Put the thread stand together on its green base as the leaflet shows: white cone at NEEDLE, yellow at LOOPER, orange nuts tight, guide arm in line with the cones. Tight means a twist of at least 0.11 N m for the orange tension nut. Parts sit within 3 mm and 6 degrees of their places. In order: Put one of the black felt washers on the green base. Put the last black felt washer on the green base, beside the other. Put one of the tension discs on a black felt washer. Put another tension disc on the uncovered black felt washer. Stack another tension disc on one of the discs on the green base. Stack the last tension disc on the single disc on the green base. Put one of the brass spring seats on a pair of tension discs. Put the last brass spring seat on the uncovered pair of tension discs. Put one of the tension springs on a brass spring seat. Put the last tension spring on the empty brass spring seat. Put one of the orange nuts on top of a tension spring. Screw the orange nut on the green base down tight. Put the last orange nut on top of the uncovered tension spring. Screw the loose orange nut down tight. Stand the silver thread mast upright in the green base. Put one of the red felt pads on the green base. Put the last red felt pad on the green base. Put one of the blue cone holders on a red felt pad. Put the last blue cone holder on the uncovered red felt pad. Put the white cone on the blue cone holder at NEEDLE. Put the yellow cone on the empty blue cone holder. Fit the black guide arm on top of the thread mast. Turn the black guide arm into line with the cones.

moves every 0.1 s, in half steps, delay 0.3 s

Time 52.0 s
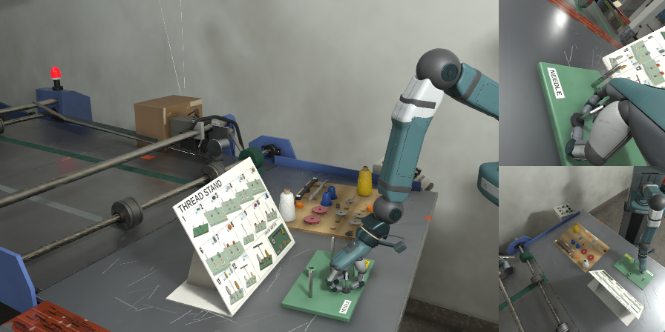C519 R557690545500600500403500476013t518527607i518566608m506545563e609553561

R500470500i500499500m500501504
R501444504500502500500
R510428524500506500500
R523428548500510500500m500500501
R539448568500514500500
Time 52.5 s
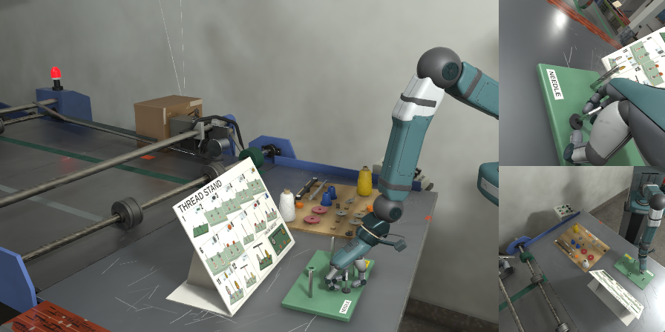C519 R557688545500600500403500476018t517524607i517571607m506543573e610551561

R553474583500518500500
R559494590499520498500
R560506594499522498500
R554512597502524499500
R547518601502526499500
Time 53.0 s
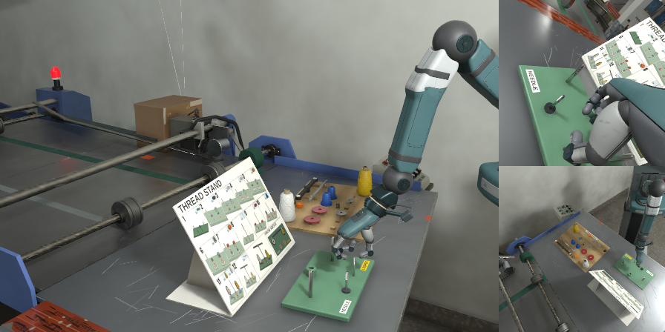C519 R564673557499600500401499486018t517524607i517570607m506544574e620537570

R536520604502528499500
R526522607502528499500
R512522610502530499500
R501522614500530500500
R491522614502528499500
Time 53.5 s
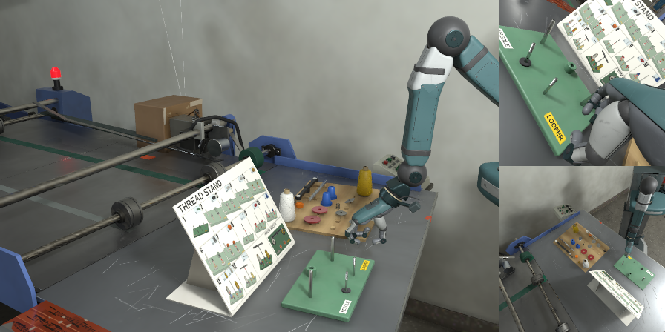C519 R577676582500600499400500508018t517524607i517570607m506544574e620537583

R486522613502526499500
R483520610502524499500
R486518605500522500500
R492516589500518500500
R500512570502514499500
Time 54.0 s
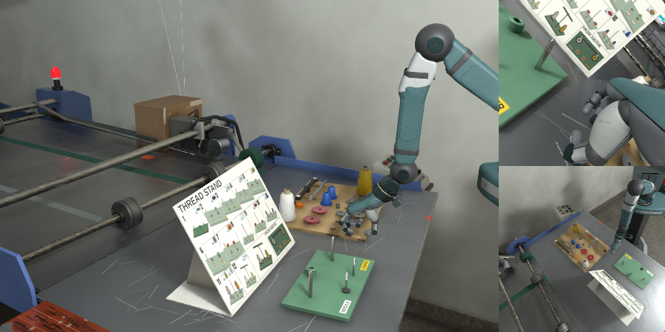C519 R577682609500600500405500532018t517524607i517570607m506544574e618542599

R502508541502508501500
hold
R501500504
hold
R501502502
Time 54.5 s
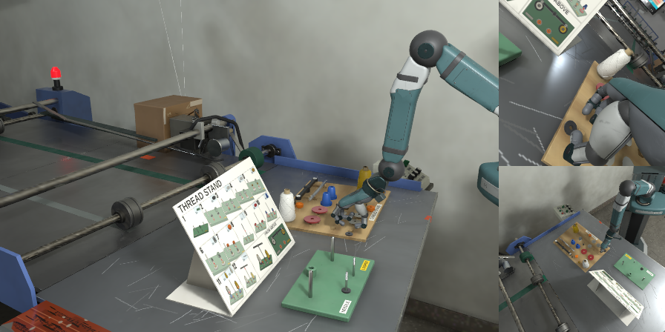C519 R575686628500600500411500546018t517524606i517570607m506544574e618547610

R501514502
R500528500
R500532500
R500526500
R500514500
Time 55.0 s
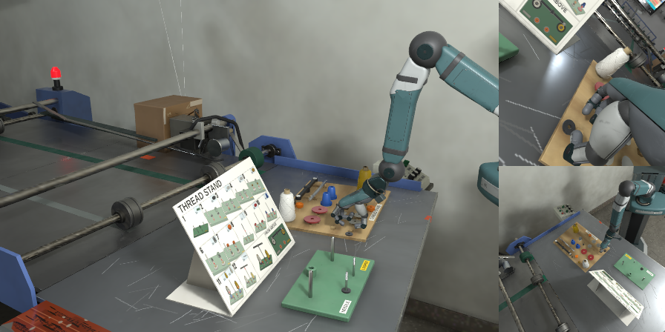C519 R575687629500600500411500546018t517524606i517570607m506544574e618548610

hold
hold
hold
Rt500505500i500495500
hold
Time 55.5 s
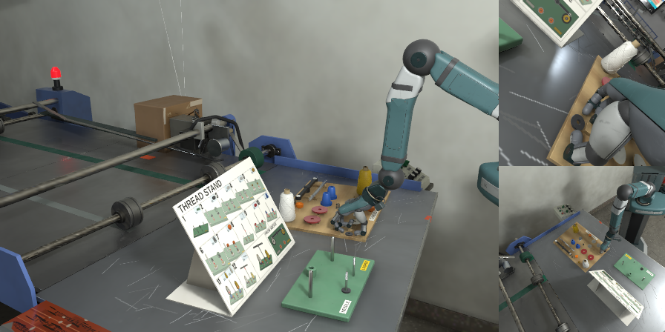C519 R575692628500600500411500546018t517524606i517570607m506544574e615553612

hold
Rt501503500i501495500
Ri501495500
Rt500497500
Rt500498500i500499500
Rt500501499i500499499m500500499
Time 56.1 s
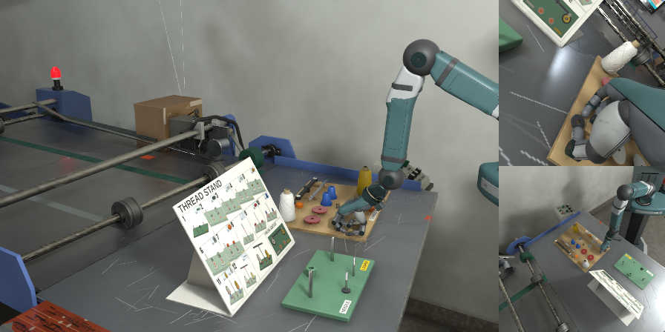C519 R575692628500600500411500546010t517529607i518564608m506544574e615553612

Rt500505498i500497498m500500497
Ri500496498
Rt500501500i500499500m500500501
Rt500502499i500497499m500499500
Rm500500497
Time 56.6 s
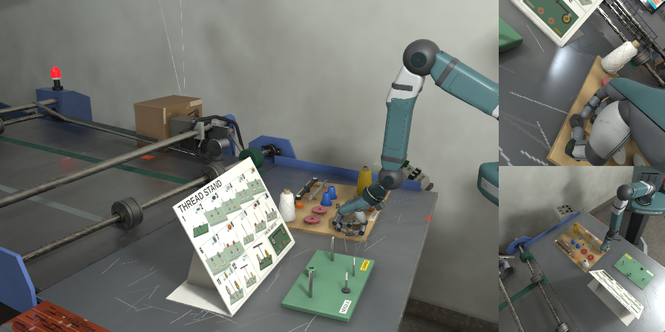C519 R575692628500600500411500546009t517529606i518562607m506544572e615553612

Rt500503499i501496499m500500497
Rm500500497
Rm500500497
R500502500i501495498
Rt500501499i500498499m500500499
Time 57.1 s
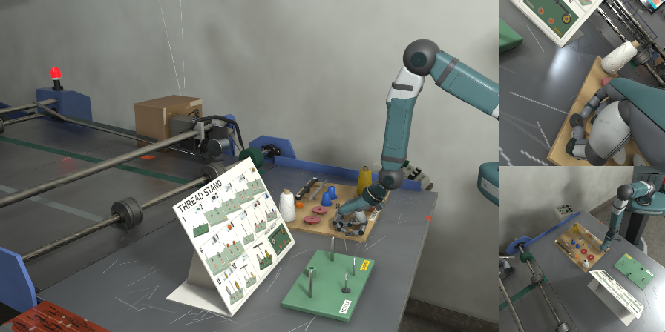C519 R575692628500600500411499546008t517530607i518562608m506544570e615552612

Rt500500499i499500500m500500502
R500502500499500498500t500497500i500502500
Rt500495501i500505500
Rt499494501i499508500m500500502
Rt499497500i499506500m500500503
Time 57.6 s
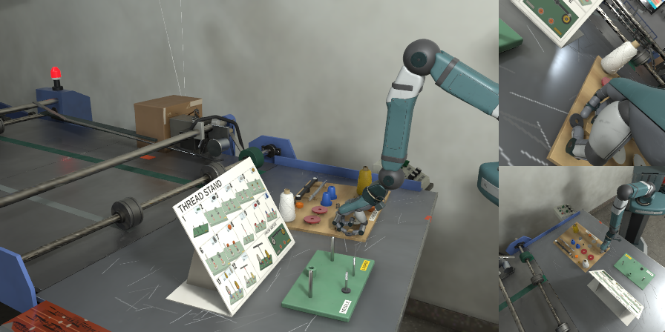C519 R575692628500600500411500546008t517530607i518562608m506543568e615552612

Rm500500504
Rt500500499
Rm500500502
hold
R499500498
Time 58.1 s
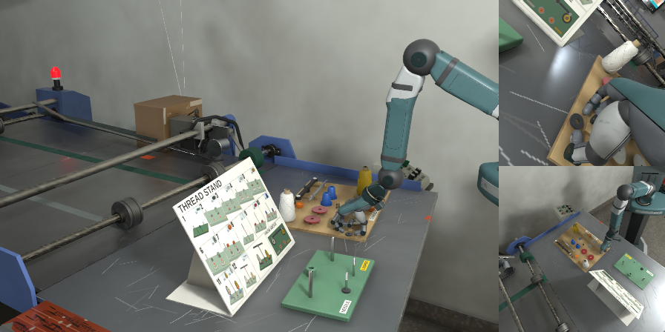C519 R575692628500600500411500546017t517524607i517569608m506543573e615552612

R497500497
R497500495500498500500
hold
hold
hold
Rt501505500i501495500
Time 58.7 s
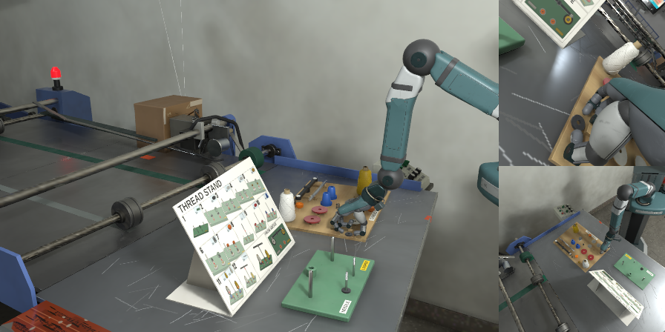C519 R574692628500600500411500545017t517524606i517570608m506543574e615552612

hold
Ri501495500
Ri500495500
Rt500501500i500495500
Rt499497500i500497500
Rt499499500i500499499
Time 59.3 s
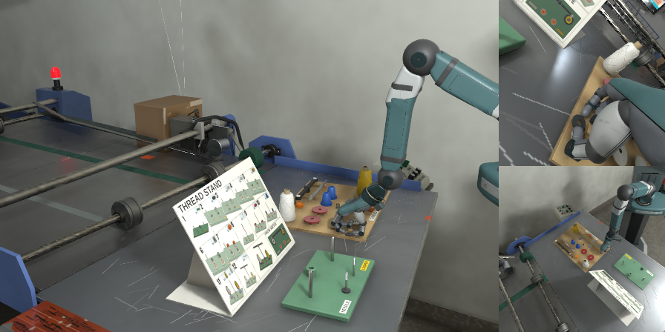C519 R575692628500600500411500545010t518529606i518565608m506543574e615552611

Rt500502499i501498498m500500497
Rt501504499i501496498
Rm500500497
R500502500m500500497
R500498500t500503498m500500497
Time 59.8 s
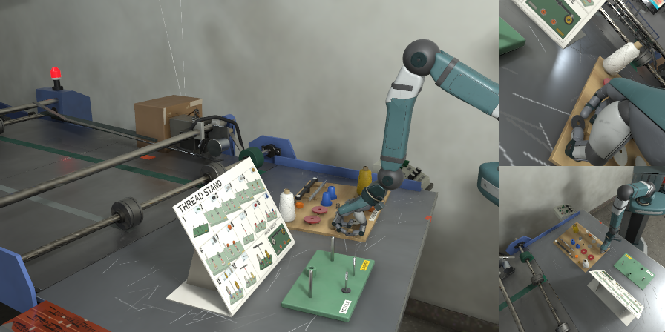C519 R575692628500600500411500545009t517528606i518562607m506543572e615552611

R500492500m500500497
R499480498t500504498i501494498m500500497
R499466496
R497450482500496500500m500500497
R493438458500490500500
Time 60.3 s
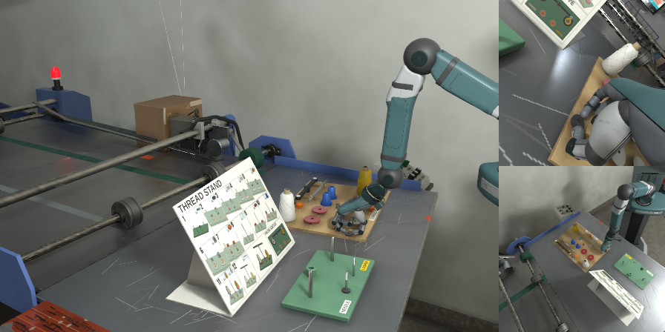C519 R575691628500600500411500545008t517530606i518562608m506543568e615552611

R490438430500484500500
R486446408500478500500m500501498
R483462395500474500500
R481474389500472500500
R480482385499470498500
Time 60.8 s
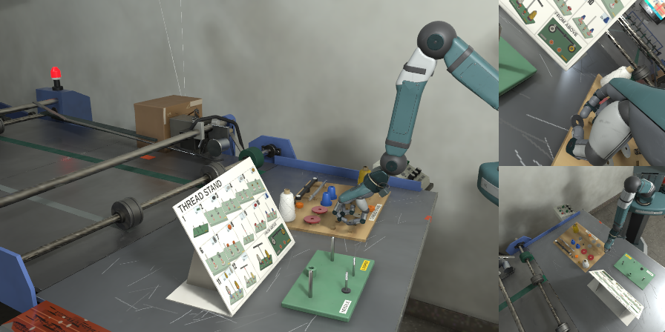C519 R573677617500600500407500537008t517530607i518562608m506544565e621540603

R479486381499470498500
R481488379498470501500
R481490379498472501500
R482494383498472501500
R483502389498474501500
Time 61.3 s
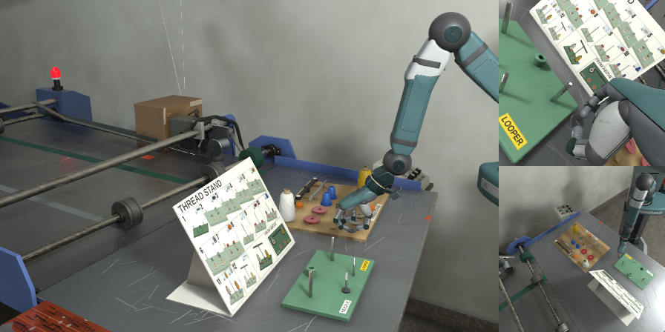C519 R569671590500600501401500512008t517530607i518562608m506545563e623534588

R487514410498480501500
R491530442498488501500
R494530470500494500500
hold
R501504496
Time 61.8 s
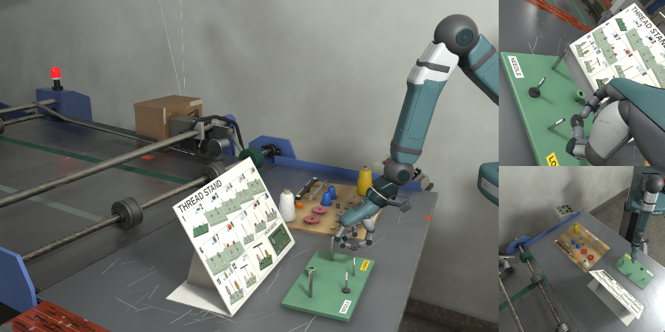C519 R565672565500600500400500491008t517530607i518562608m506545563e622535574

hold
R501500498
R499500498500500500500
hold
hold
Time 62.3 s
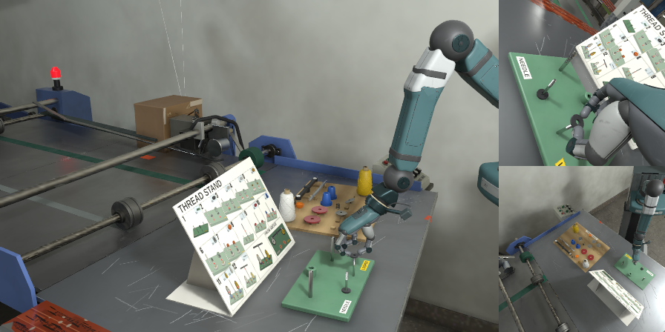C519 R565675562500600500401500489008t517530607i518562608m506545563e618538572

R501500502
R501502504
R501504504
R501506502
R500508500
R500508500
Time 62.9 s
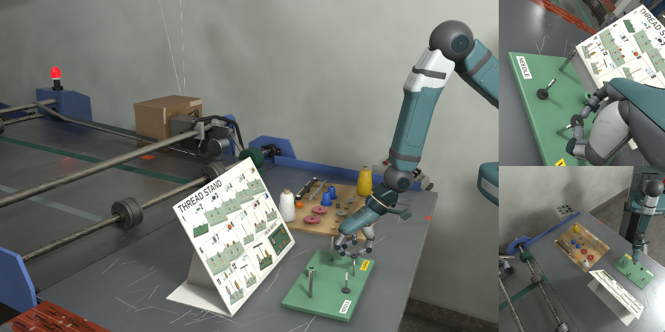C519 R565675563500600500401500489008t517530607i518562608m506545563e618538572

R500506500
hold
hold
hold
R502516501
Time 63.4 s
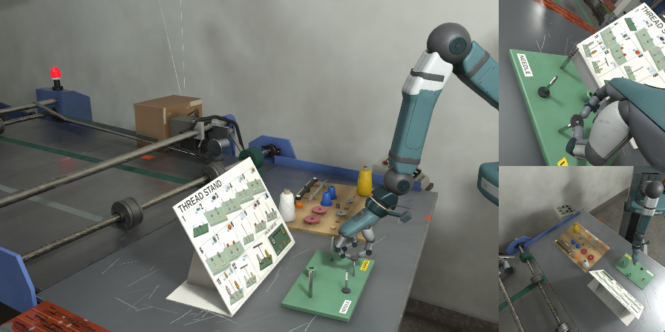C519 R565677563500600500401500489008t517530607i518562608m506545563e617539572

R502534501
R502546501
R500546500
R502542499
R502534499
R502520501
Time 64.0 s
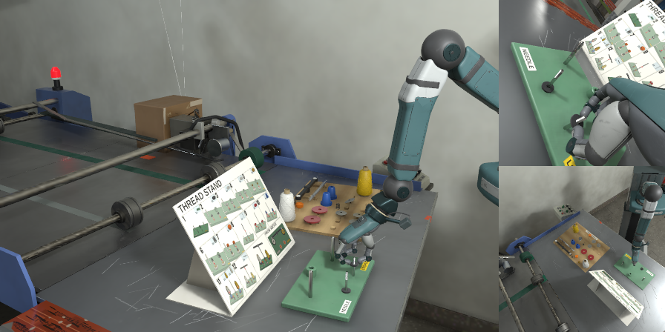C519 R565683563500600500401500489008t518530607i518562608m506545563e613544572

R502508501
hold
hold
Rt500501499i500497498
Rt499500500i500499500
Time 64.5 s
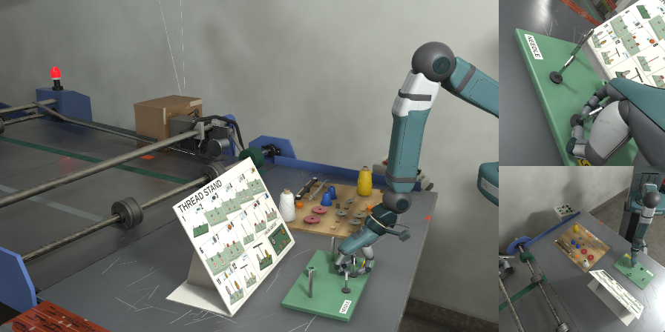C519 R565689563500600500401500489008t518530607i518562608m506545563e609550571

Rt500498500i500502500
Rt500495500i500504500
Rt499489500i499512500m500499503
Rt498489500i498516499m500500506
Ri498510499m500498507
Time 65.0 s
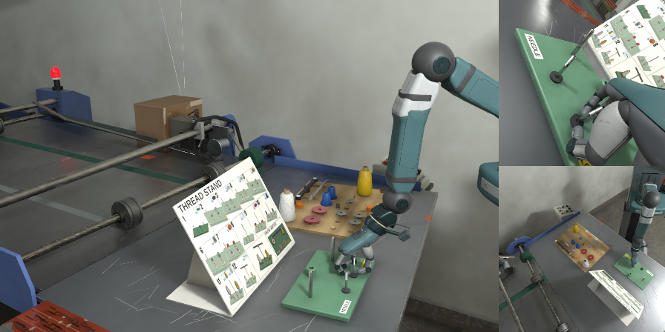C519 R565690563500600500401500489009t517529607i518563608m506545563e609550571

Rm500500506
Rm500500505
Ri500499500m500501504
R501484504500502500500t501500500
R503456510500504500500
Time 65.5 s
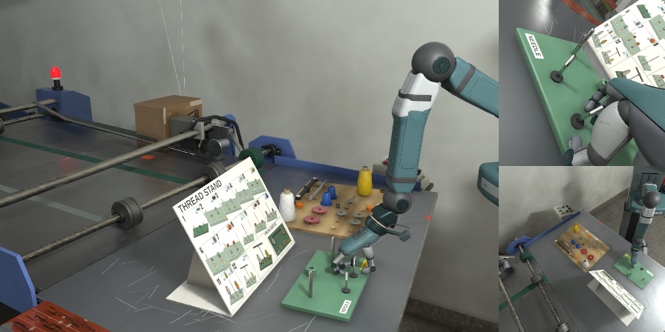C519 R566690563500600500401500489028t516518607i516577607m506543571e609550571

R514440529500508500500
R532440560500514500500
R550458582500520500500
R559478592500524500500
R563494597500528500500
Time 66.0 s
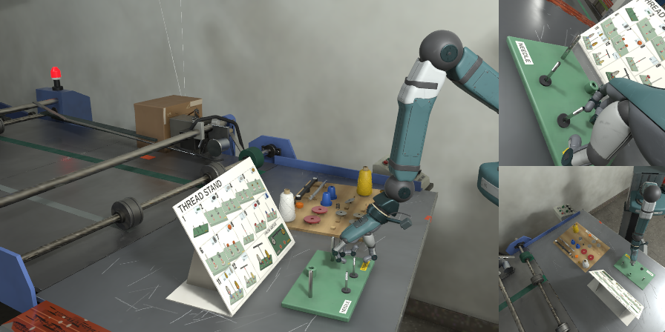C519 R567681567500600500400500493028t516518607i516576607m506544574e613544573

R559502600500530500500
R553508606501530498500
R543512611501532498500
R528514617502534499500
R515516620502532499500
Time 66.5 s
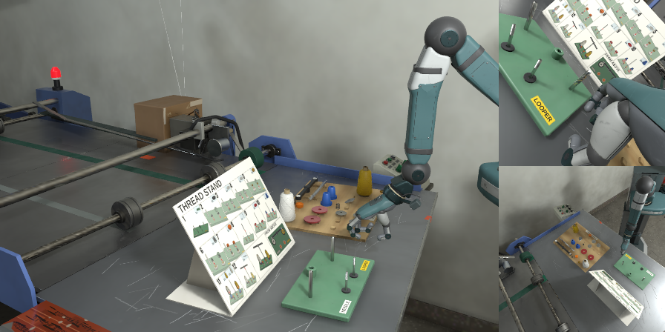C519 R582677590500600499401500517028t516518607i516576607m506544574e620537586

R500514620502530499500
R490514620502528499500
R486514619502526499500
R485514618502524499500
R490512604502520499500
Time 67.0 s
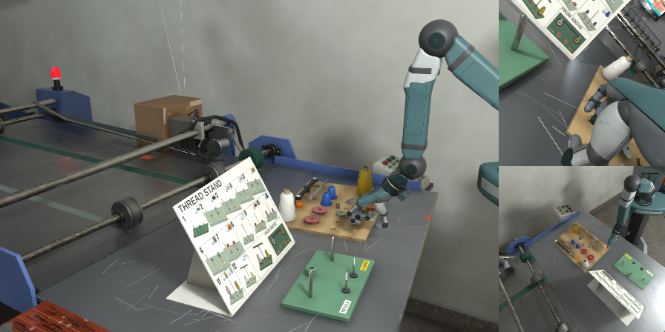C519 R586680619500600500410500543028t516518607i516576607m506544574e622539604

R496510586502516499500
R501506560502510499500
R502502531
R503500510500502500500
hold
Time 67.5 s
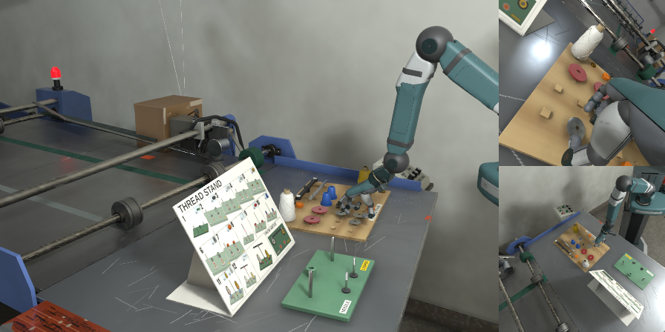C519 R583683644500600500419501559028t516518607i516576607m506544574e625545617

hold
R501516502
R500532500
R500534500
R500526500
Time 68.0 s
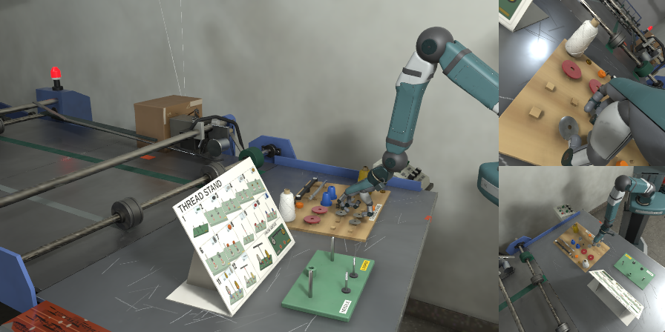C519 R583683646500600500420500560028t516518607i516576607m506544574e625545619

R500516500
hold
R500500500
hold
Rt500505500i500495500
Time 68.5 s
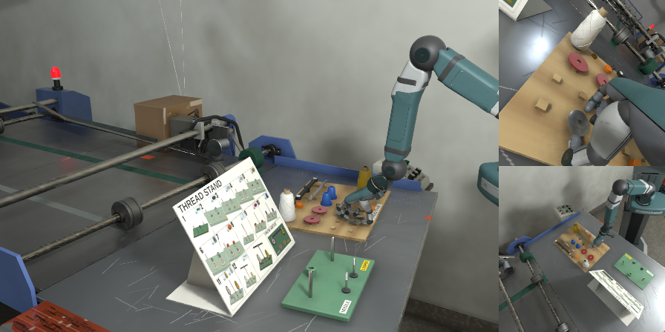C519 R583690646500600500420501560028t516518607i516576607m506544574e622551621

hold
hold
Ri500495500
Rt500501500i500495500
hold
Rt500498500i500499500
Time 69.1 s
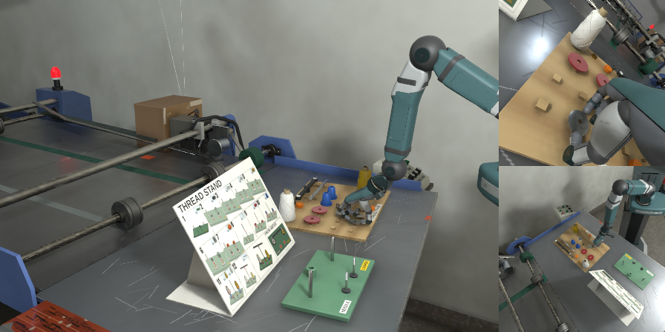C519 R583690646500600500420500560021t516522607i517572607m506544574e622551621

Rt500501499i500498499m500500498
Rm500500497
Rt501504499i501496499
Rm500500497
Rt500503499m500500497
Rm500500497
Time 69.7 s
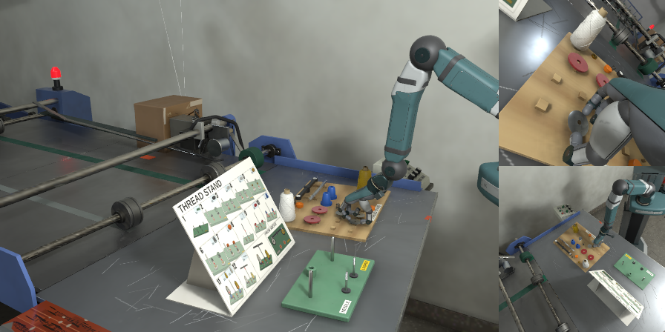C519 R583690646500600500420500560020t516522606i517569607m506544572e622551621

Rm500500497
R498494501
R498486501m500500497
R499470496
R499456488500498500500
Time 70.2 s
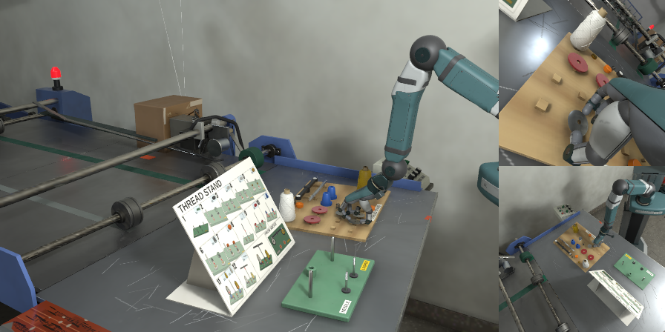C519 R583690646500600500420500560018t517523606i517569608m506544568e622551621

R491444465501492502500
R484440438500484500500
R477448413500478500500
R472462400500474500500
R469474390500472500500
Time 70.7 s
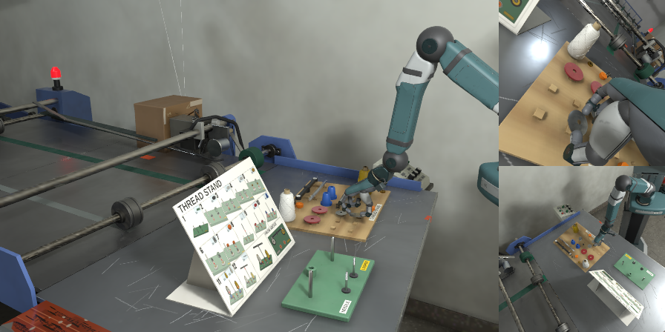C519 R582681643500600500419500558018t517523606i517569608m506544565e625543617

R468484384498472501500
R467490382498470501500
R467494381498470499500
R467494381498470499500
R469496380498470501500
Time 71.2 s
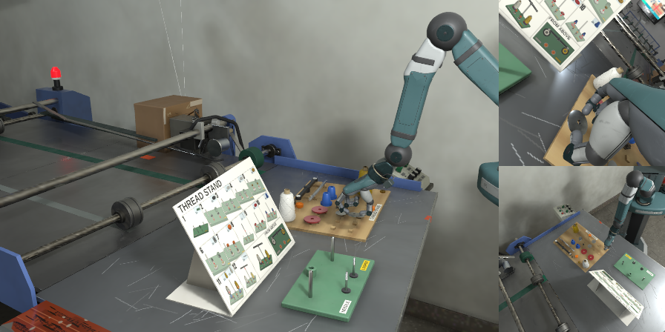C519 R576672618500600501408499538018t517523606i517569608m506544565e626535601

R469496380498470501500
R468496378498470501500
R468496378498470501500
R469496380498470501500
R469498380498472501500
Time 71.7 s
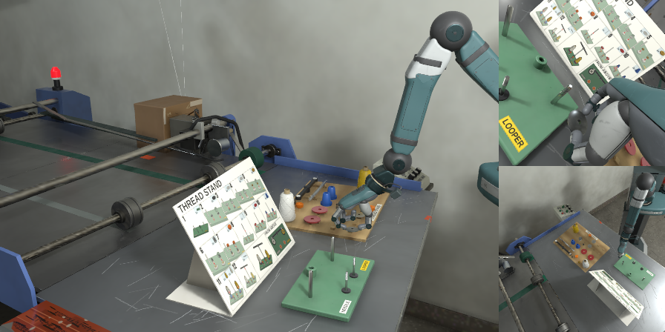C519 R568670589500600500401500512018t517523606i517569608m506544565e623533586

R469498380498474501500
R470504386498476501500
R475510397498478501500
R483524426498486501500
R491534457498492501500
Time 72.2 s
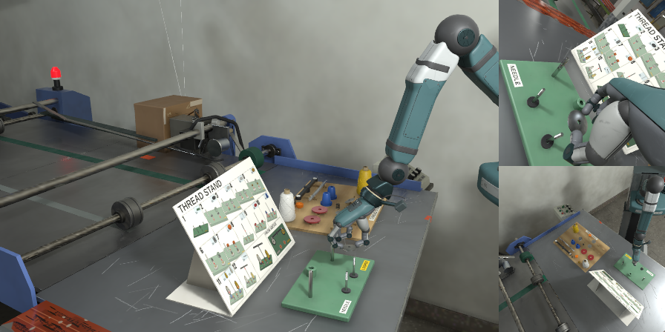C519 R561669560500600500401500487018t517523607i517569608m506544565e622535571

R497526482
hold
hold
hold
hold
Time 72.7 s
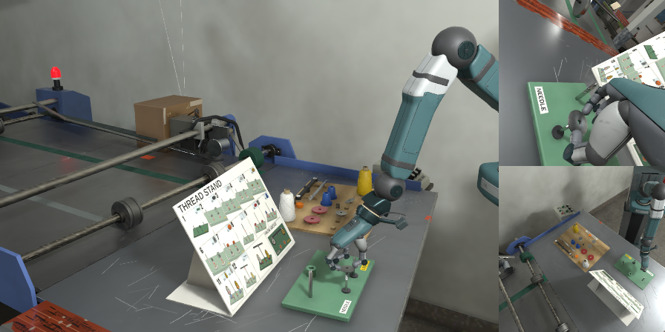C519 R557675544500600500403500476018t517523607i517569608m506544565e617541563

hold
R498500501
R498502501
R499504502
R499506502
R500508500500500500500
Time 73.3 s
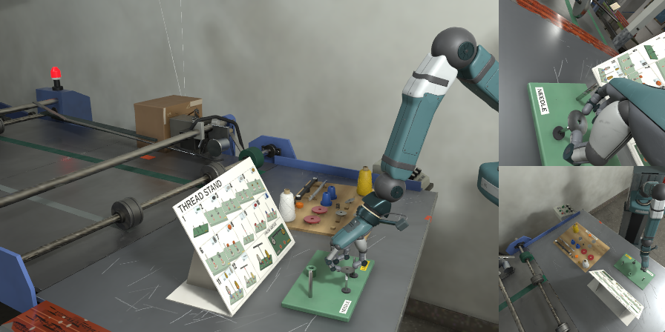C519 R557675544500600500403500476018t517523607i517569608m506544565e617541563

R500508500
Rt499501500i500495498m500501499
hold
R500500500
hold
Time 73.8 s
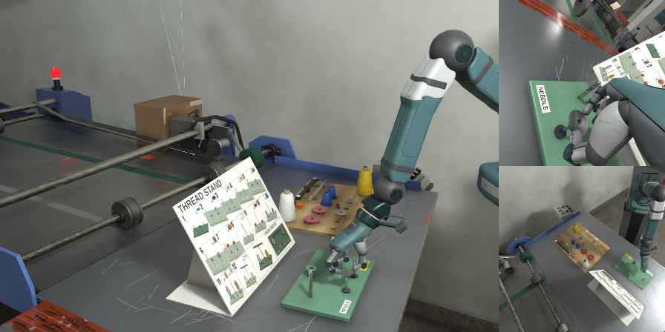C519 R557677544500600500403500476018t517523607i517569608m506544565e616543563

R500502500
R502516499
R502530501
R502540501
R502542501
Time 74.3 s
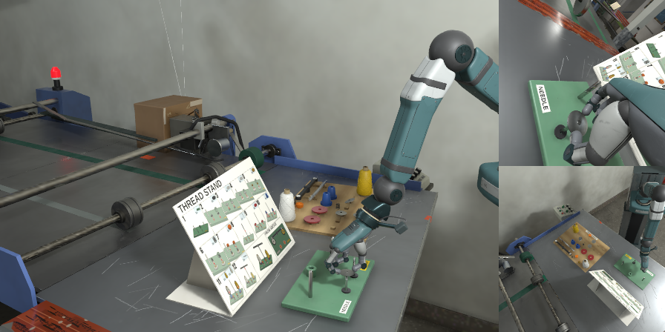C519 R556677544500600500403500476019t517523607i517568608m506545564e616543563

R502540501
R502534501
R502518501
R502506501
hold
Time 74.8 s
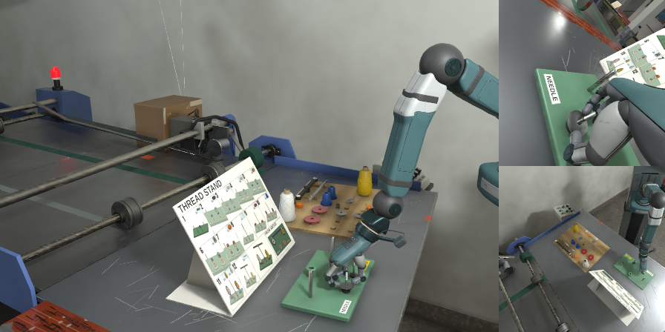C519 R557687544500600500403500476019t517523607i517569608m506545564e610550561

hold
Rt500501499i501497499
Rt499500500i500499500
Rt500498500i500502500
R502502499t499495501i499504500
Rt499494500i499508500m500499502
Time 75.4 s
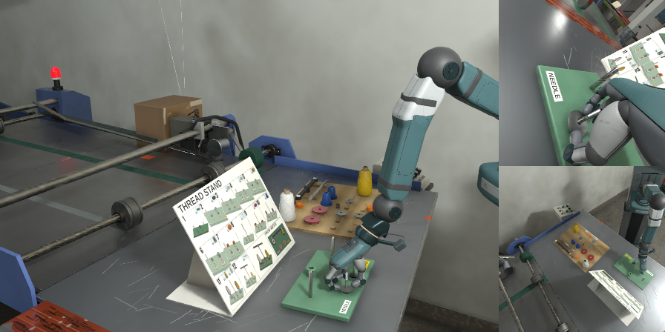C519 R557689544500600500403500476019t517523607i517569608m506545564e609552561

Rm500499505
Rt500498499m500500506
Rm500500506
R501484504i500500499m500500505
R503456510500502500500m500499504
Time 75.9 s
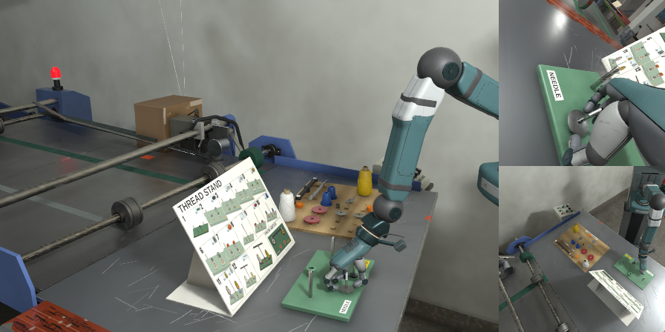C519 R557689544500600500403500476027t516517607i516576608m506544566e609552561

R514438529500506500500
R530438558500512500500
R544454581500516500500
R553474592500520500500
R556490597500522500500
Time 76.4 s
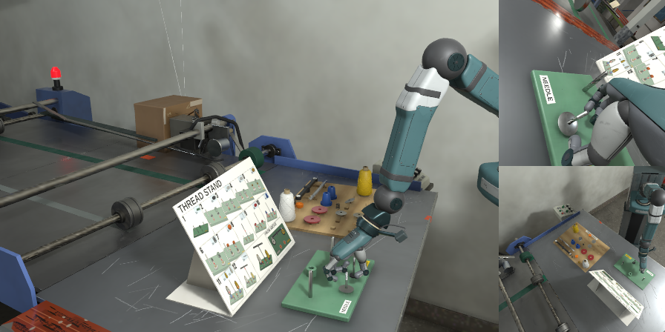C519 R558682547500600500403500478028t516517607i516577607m506543574e613546563

R559498598499524498500
R559504600501526498500
R555508601502526499500
R552510604502528499500
R547512608502530499500
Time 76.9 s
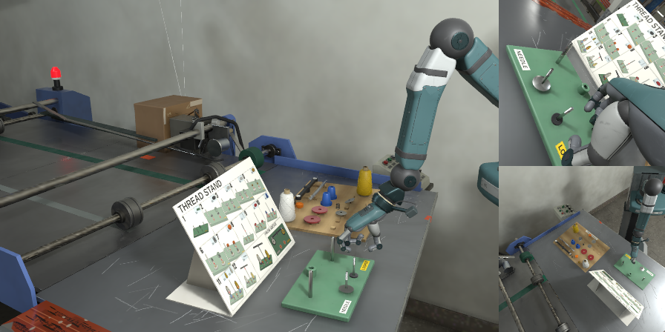C519 R571675569500600499400500496028t516517607i516577607m506543574e620536575

R541512611502532499500
R534512615502534499500
R527512617500534500500
R518512617502532499500
R512512619502530499500
